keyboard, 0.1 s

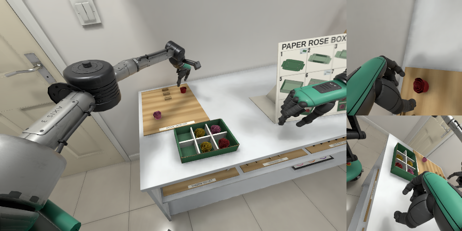R 340 315 270, -14 99 1, -99 -14 8, 25, tips 14 19 125, 15 75 125, 7 43 74, -10 40 66, -22 40 59. L 17 336 641, -23 96 16, -56 0 -83, 36, tips 15 -12 125, 15 -83 126, 6 -43 74, -10 -40 66, -21 -39 60. Base. Head 23 29. Camera 1192, -7 68 73, 100 10 0

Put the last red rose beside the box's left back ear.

L> d2 f10
